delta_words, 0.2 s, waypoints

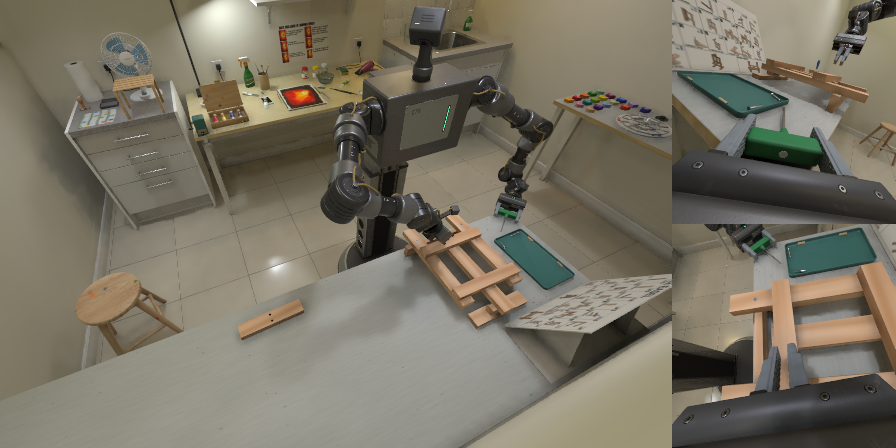R 377 831 724, 57 76 31, 48 -1 -88, 12. L 726 956 936, -52 6 -85, -85 0 53, 75. Base. Camera 975, -1 73 69, 100 2 0

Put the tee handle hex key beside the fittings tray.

R right 0 L down 7 away 1 tipaway 0 close 10 B500500500
